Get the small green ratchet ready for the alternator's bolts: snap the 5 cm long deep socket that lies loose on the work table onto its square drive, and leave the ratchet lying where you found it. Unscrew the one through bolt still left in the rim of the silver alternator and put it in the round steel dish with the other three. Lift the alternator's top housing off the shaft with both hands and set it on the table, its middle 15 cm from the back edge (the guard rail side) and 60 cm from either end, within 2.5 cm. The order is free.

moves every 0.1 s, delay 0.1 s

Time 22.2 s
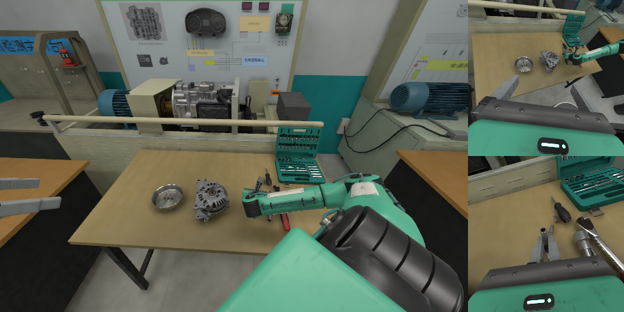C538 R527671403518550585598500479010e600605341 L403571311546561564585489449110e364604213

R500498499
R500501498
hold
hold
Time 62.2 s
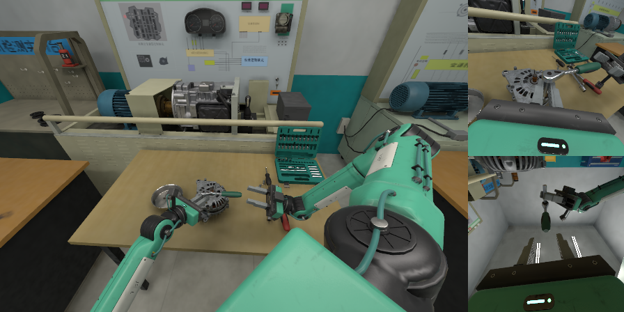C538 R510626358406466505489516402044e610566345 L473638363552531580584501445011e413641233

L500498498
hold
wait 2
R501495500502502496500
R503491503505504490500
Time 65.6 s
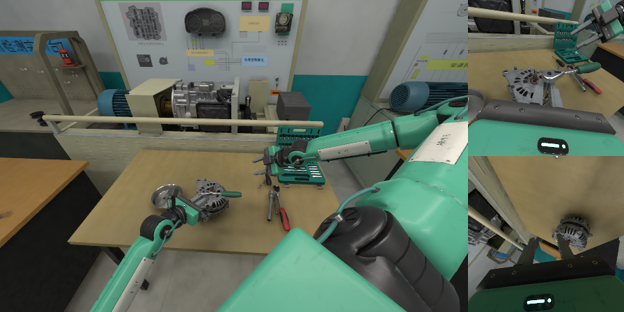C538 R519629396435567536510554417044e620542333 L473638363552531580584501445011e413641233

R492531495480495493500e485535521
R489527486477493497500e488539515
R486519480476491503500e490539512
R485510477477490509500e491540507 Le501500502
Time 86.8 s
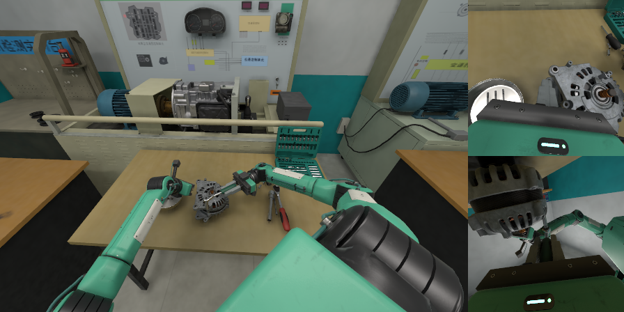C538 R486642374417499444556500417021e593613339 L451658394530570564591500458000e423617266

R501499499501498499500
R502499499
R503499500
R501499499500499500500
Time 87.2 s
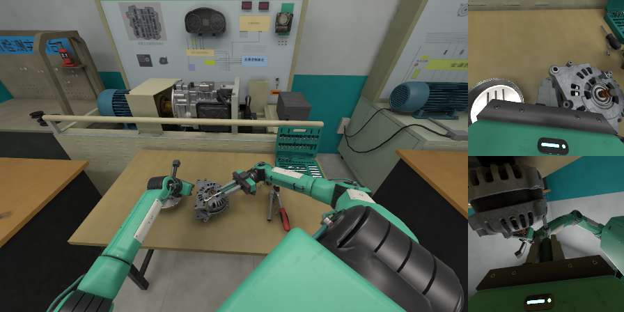C538 R486642374418499443557500418021e592613340 L451658394530570564591500458000e423617266

R499499498501498500500
R498499497501498499500
R498499497
R498499499500499500500
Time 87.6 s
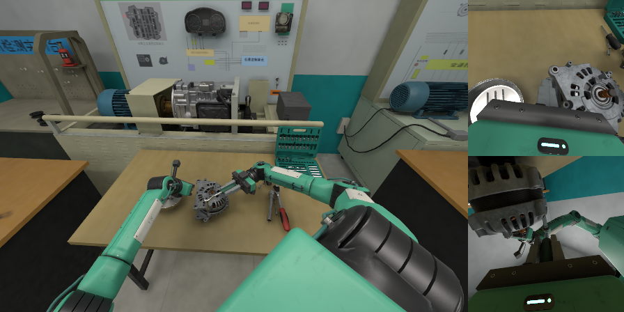C538 R486642374419500441559500419021e591614341 L451658394530570564591500458000e423617266

R498499501500498500500
R499499502
R499499502
R500499500
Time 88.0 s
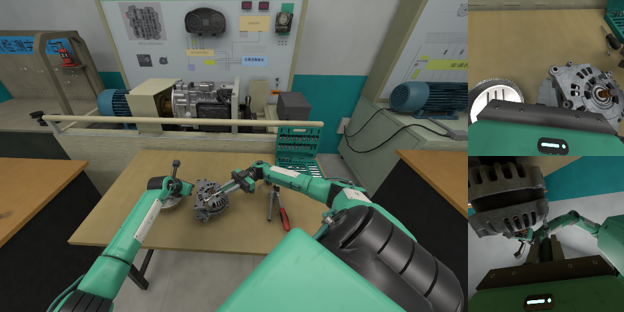C538 R486642375421499439561500421021e589614342 L451658394530570564591500458000e423617266

R501499497
hold
hold
R500499498
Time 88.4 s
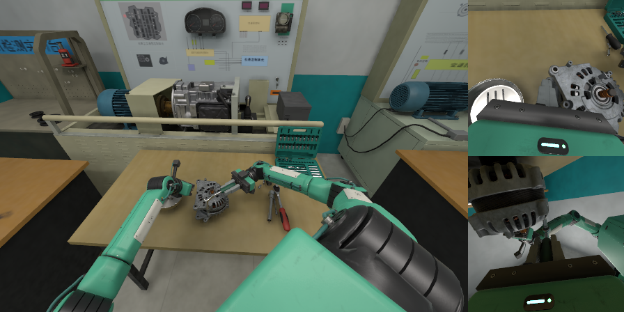C538 R486642374420499440560500420021e589614341 L451658394530570564591500458000e423617266

hold
L500497497
L498492490
L496487479501501499500
L495482468502501499500
L495479460503501499500e478523469
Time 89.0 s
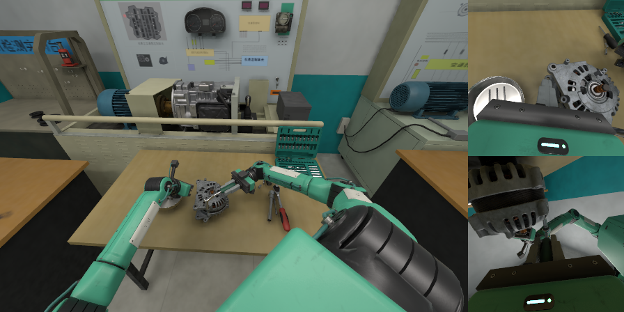C538 R486643374420499440560500420021e589614341 L450655390531570564590499457000e419620262

L498483456503501499500e481526464
L502490454504501498500e484526462
L505496453504501498500e487525460
L506499452504501498500e491523459
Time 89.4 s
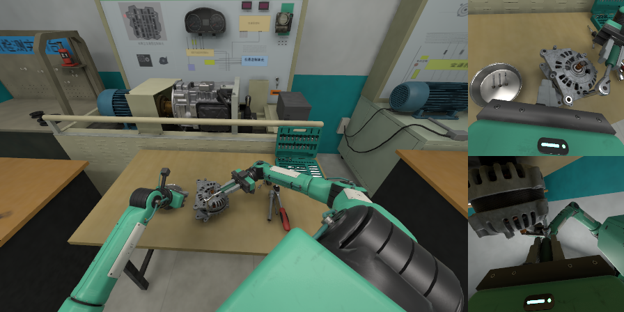C538 R486642375420499440560500420021e590614342 L450648372532566568590500457000e410631246

L510503458503500498500
L515507467503500498500
L521511479503500498500
L524514490503500498500
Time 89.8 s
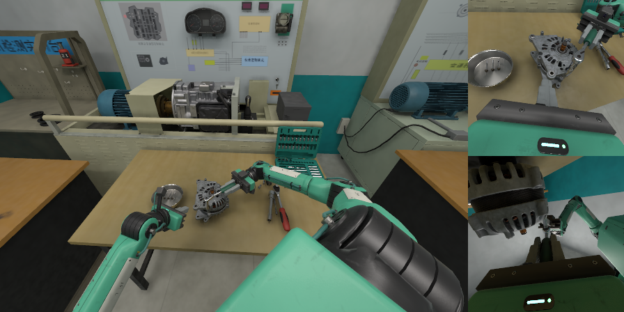C538 R486642375420500439561500420021e590614342 L454650355534562571590500457000e408641230

L527516497502500499500
L528517499502499499500
L524514500502499499500
L518510499
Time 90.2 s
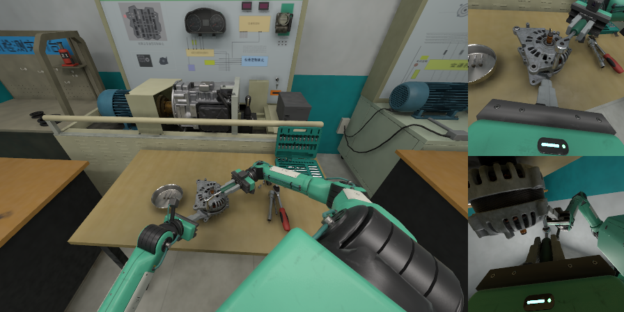C538 R486643375421499439561500421021e589614342 L467658352535558573590500457000e418647226

L509505499
hold
L500499499
hold
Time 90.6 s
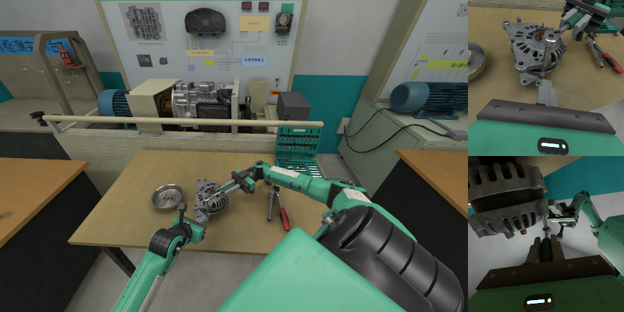C538 R486643375420499439561500420021e589614342 L470660353535558574591500458000e420647226

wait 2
R500497499501501499500
R501496499501503499500
R502497499500504500500
R502499499500504501500
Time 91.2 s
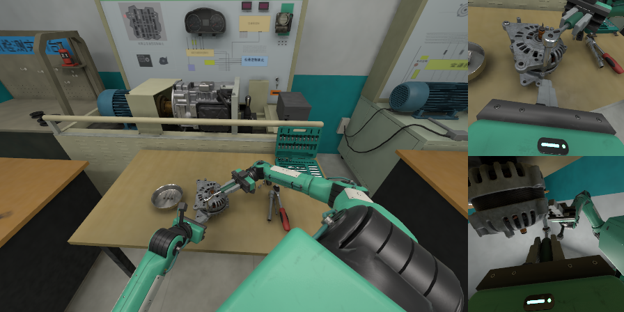C538 R486642375419501441559500419021e591613341 L470660353535558574591500458000e420647226

hold
hold
R500498499
hold
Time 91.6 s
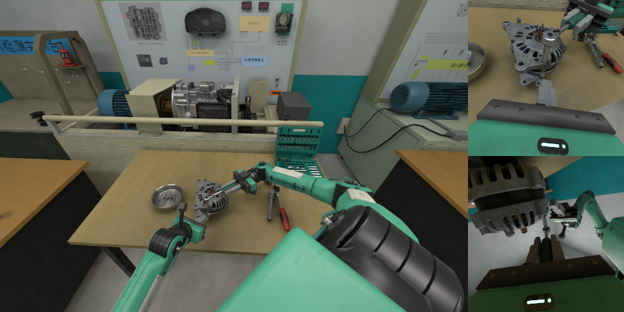C538 R486642375417500444556500417021e592613340 L470660353535558574591500458000e420647226

hold
R500500498
R500501498
hold
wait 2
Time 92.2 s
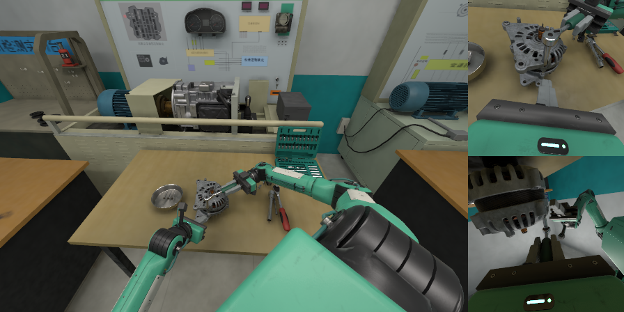C538 R487643375417499444556500417021e592614340 L470660353535558574591500458000e420647226

hold
R500500499
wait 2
R500500499501499499500
R500500499501498499500
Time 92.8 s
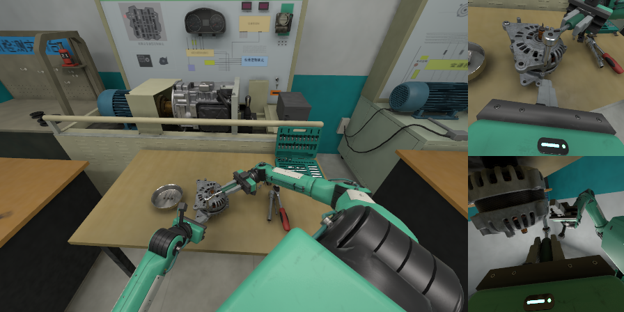C538 R487643375417499444556500417021e592614340 L470660353535558574591500458000e420647226

hold
R500499499
R499499499500498499500
R499499499500497499500
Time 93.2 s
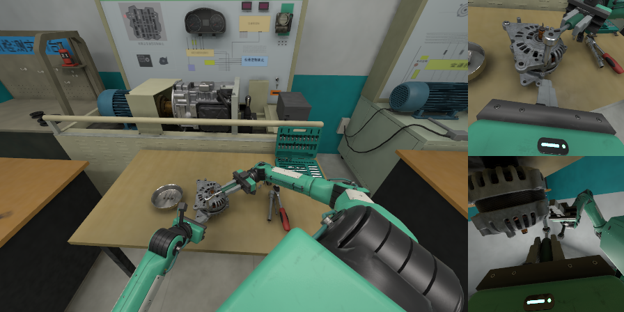C538 R487643375418499443557500418021e591614341 L470660353535558574591500458000e420647226

hold
R499499498
R499499498501499499500
R498499499501497499500
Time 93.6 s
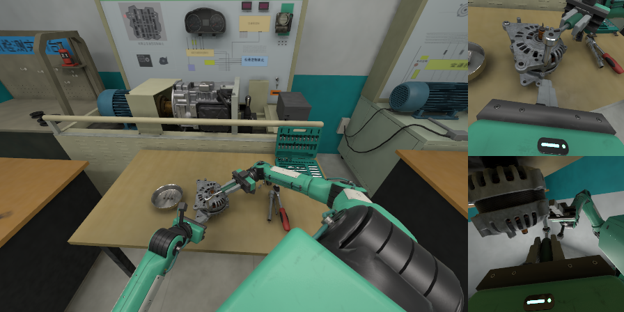C538 R486643375420499441559500420021e590614341 L470660353535558574591500458000e420647226

R498500500
R499498501
R500497500500499501500
R500497499500498501500
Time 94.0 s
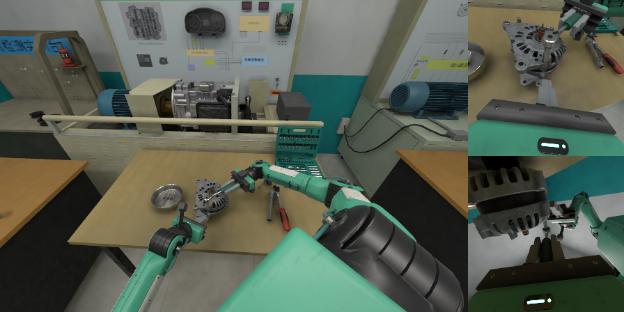C538 R486643376421501438562499421021e587614343 L470660353535558574591500458000e420647226

hold
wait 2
R499498498
hold
hold
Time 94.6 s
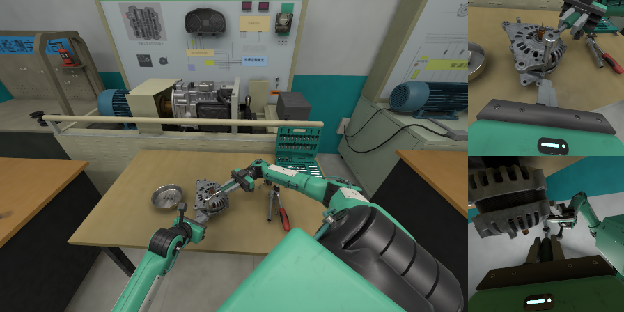C538 R486643376422500437563500422021e587614343 L470660353535558574591500458000e420647226

hold
R499500499
R499501499
R499501499
hold
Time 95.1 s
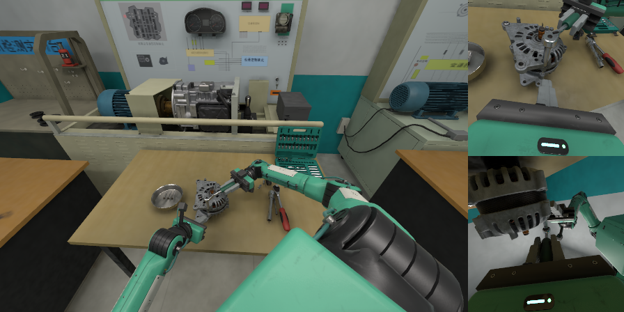C538 R486644376422500437563500422021e586615343 L470660353535558574591500458000e420647226

R499500498
hold
hold
hold
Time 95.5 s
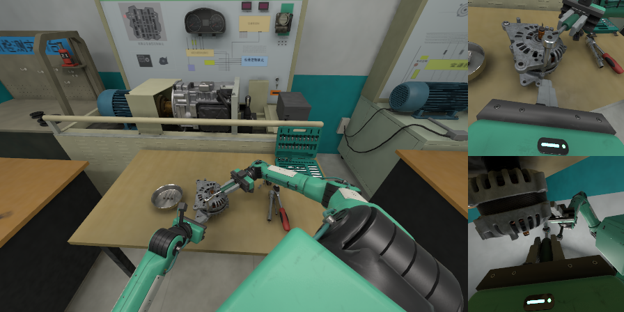C538 R486644376422499437563500422021e586615343 L470660353535558574591500458000e420647226

hold
L491493498
L480486497499500500500
L470481497498501501500
L466478499497501502500
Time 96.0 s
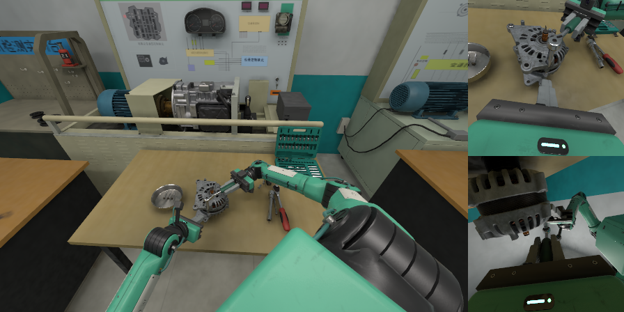C538 R485644376422499437563500422021e586615343 L464656352535559573590499457000e414645226

L470480508497501502500
L476484519497501501500
L484491530496501501500
L490496539496500502500
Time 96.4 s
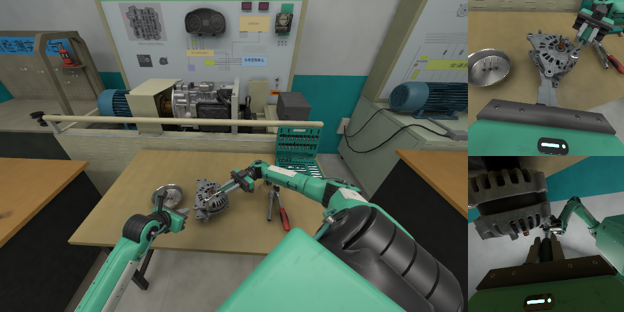C538 R486644376422500437563500422021e586615343 L453650357534562570590500456000e408639232

L493498544497500502500
L494500543497500502500
L497505539497499502500
L501510535
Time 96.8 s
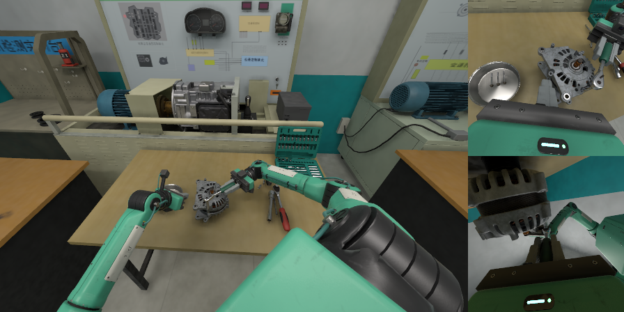C538 R486644376422499437563499422021e586615343 L449649375533567566590499456000e410629249

L504514533498499501500
L504516530498498501500
L506512522
L506508513500499501500
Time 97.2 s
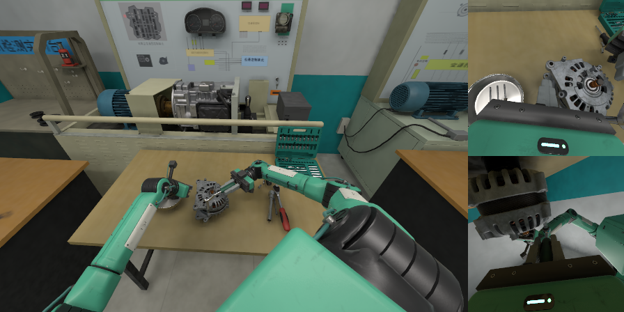C538 R486644376422499437563499422021e586615343 L451656391531570564590499457000e421618264

L505503505
L504501501
hold
hold
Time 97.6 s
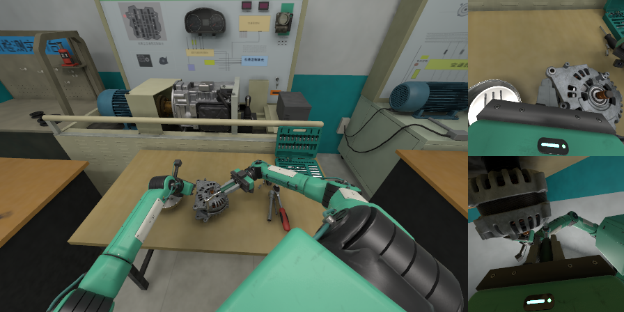C538 R486644376422500437563500422021e586615343 L453658394530571564591499458000e423616266

L501499498
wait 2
R497499500501495500500
R496499502501491500500
R494499503501490500500
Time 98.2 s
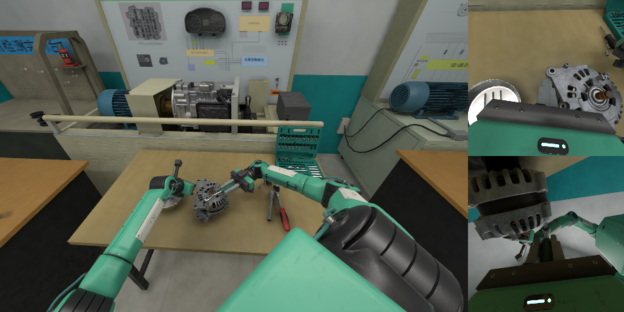C538 R485644376424500435565500424021e584615344 L452658394530571564591500458000e423616266

R493499502500489501500
R492499502500488501500 L503499501
R492499501501488502500
R493499499501491502500
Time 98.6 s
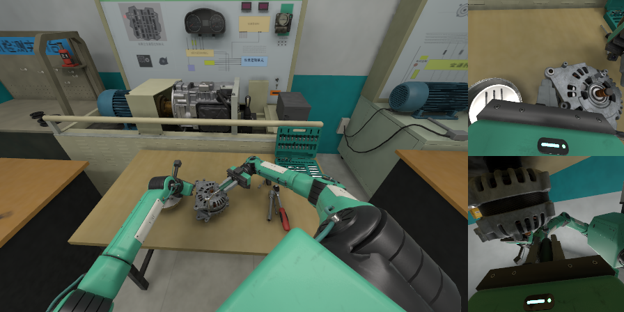C538 R484644380434501425575498434022e573616349 L452658394530571564591500458000e422617266

hold
hold
hold
hold
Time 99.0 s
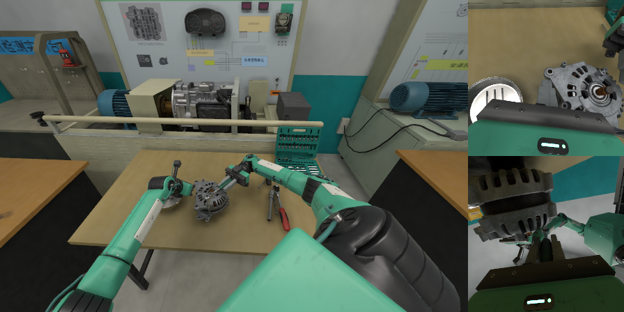C538 R484644380435501424576498435022e572616350 L451658394529572563591500458000e422617266

R493499495 L507497503
L508497503
R492499495 L508497504
R492499495 L509497504
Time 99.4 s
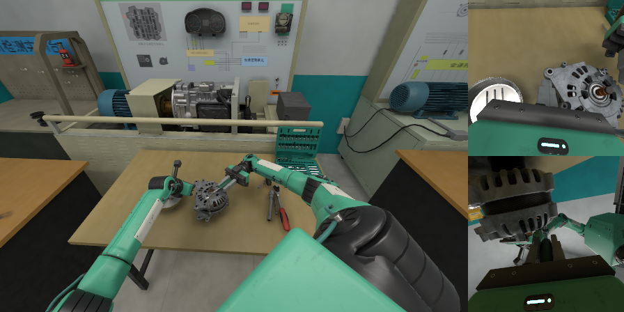C538 R483644380435501424576498435022e571616350 L451658394529572563591500458000e422617266

hold
R493498494
hold
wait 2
R492498495500493503500 L508498502
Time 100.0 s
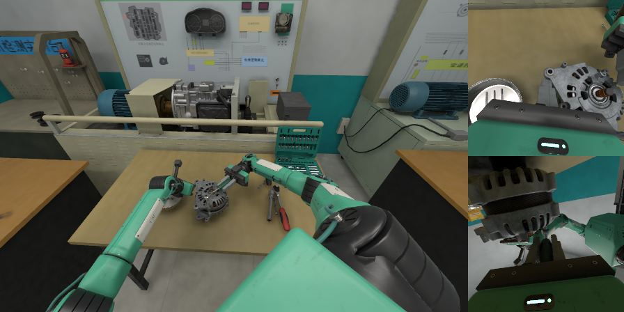C538 R483644380435502424576498435022e571616350 L452658394529571564591500458000e423616267

R491498496500491503500 L509498503
R490498497500490503500 L509498503
R491498497500490503500 L509498503
R492498496500492503500
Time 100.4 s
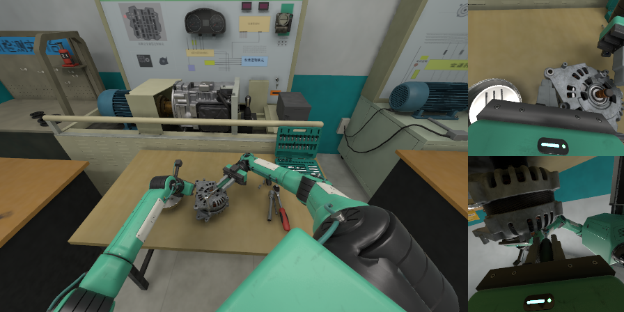C538 R482644381440502420580498440022e566616352 L452658394529571564591500458000e423616267

hold
hold
hold
hold
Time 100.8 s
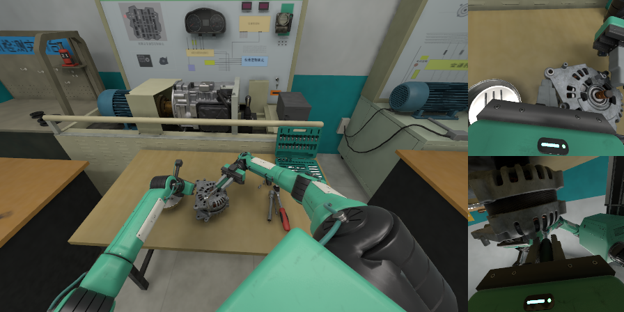C538 R481644381443502418582498443022e563616352 L453658395529571564591500458000e423616267

R499498492500503503500
R502498490500510503500
R505498488500512502500
R506498489500512501500
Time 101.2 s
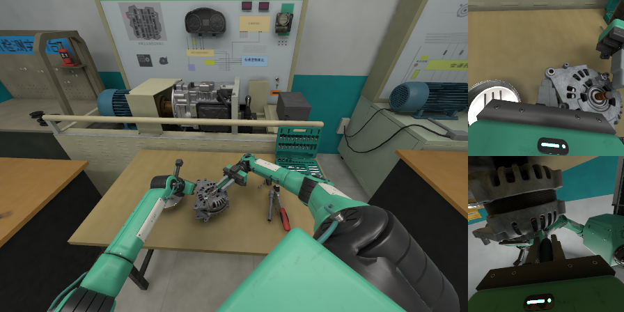C538 R482644380435501424576500435022e571616349 L453658395530571564591500458000e424616267

R506499489500514500500e534501482
R506499489500516500500
R507499489500515500500
R506499489500515499500
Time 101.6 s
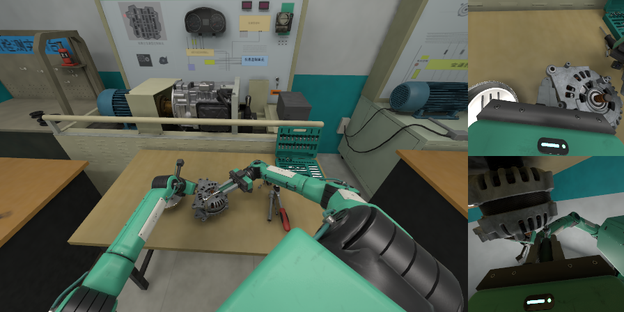C538 R484644376420500440560500420021e587616341 L454658395530571564591500458000e425616267

R505499489500515499500
R505499490500514499500
R503499493500508499500
hold
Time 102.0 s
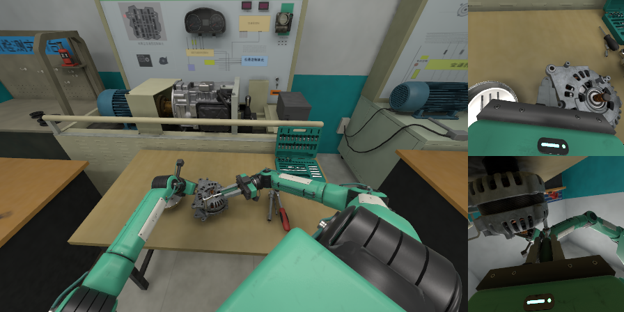C538 R486644372408500461539500408021e601612333 L454658395530571564591500458000e424616267

hold
hold
hold
hold
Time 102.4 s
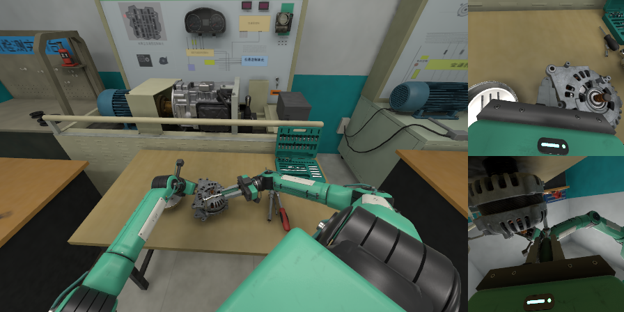C538 R487644372407500463537500407021e602612333 L454658395530571564591500458000e424616267

hold
hold
R500500498
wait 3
R499499501501494500500
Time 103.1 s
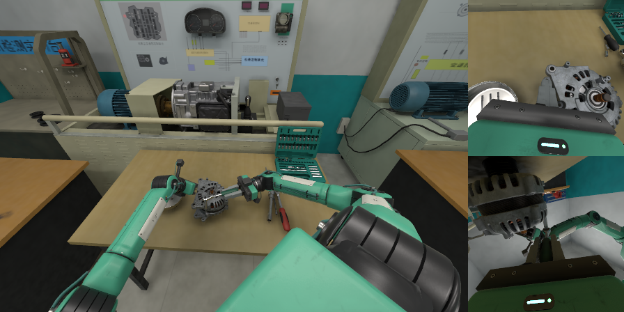C538 R487644372407500463537500407021e602612332 L454658395530571564591500458000e424616267

R497499504500489500500
R495499505500486499500
R494499505501485500500
R493499505501485501500
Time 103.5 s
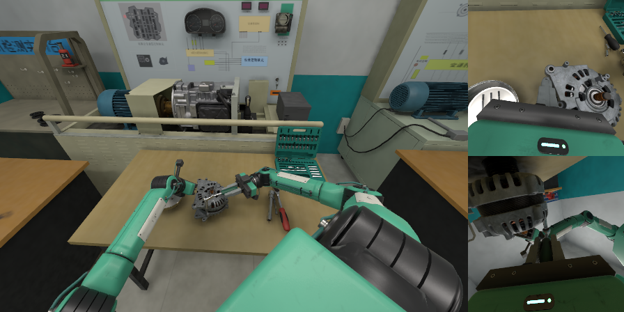C538 R486644374412500452548499412021e596613337 L454658395530571564591500458000e424616267

R492499505501485501500
R492499502501489501500 L505498502
hold
hold
